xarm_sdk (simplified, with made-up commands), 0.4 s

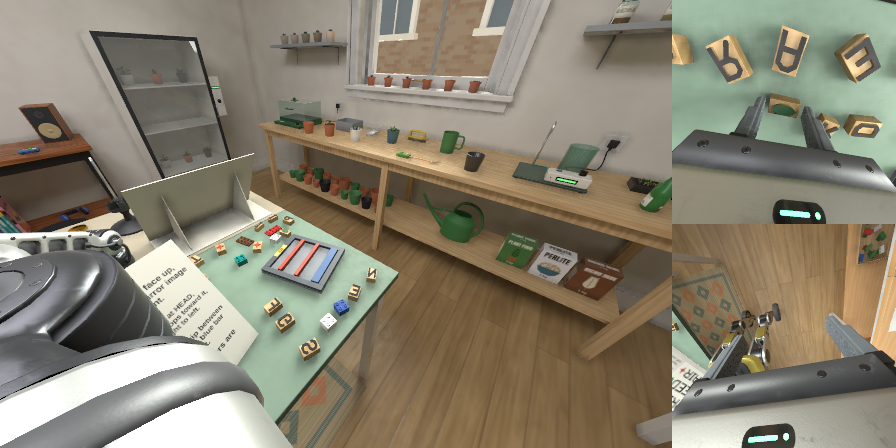R 312 -345 1241, 0 0 -100, 0 -100 0, 110. L 58 679 850, 0 0 -100, 100 -8 0, 51. Base. Head 40 36. Camera 107 56 1375, 62 52 -59, 64 -77 0
right.set_servo_cartesian([312.0, -345.3, 1240.8, 180.0, 0.0, -0.1])
right.set_gripper_position(850)
left.set_servo_cartesian([57.9, 678.6, 849.9, 179.9, 0.1, 85.3])
left.set_gripper_position(395)
base.move(0.0, 0.0, 0.0)
head.move(40.0, 36.0)

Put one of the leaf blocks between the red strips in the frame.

right.set_servo_cartesian([311.9, -345.3, 1240.8, 180.0, 0.0, -0.1])
left.set_servo_cartesian([57.9, 678.6, 846.9, 179.9, 0.1, 85.3])
base.move(0.1, 0.0, 0.0)
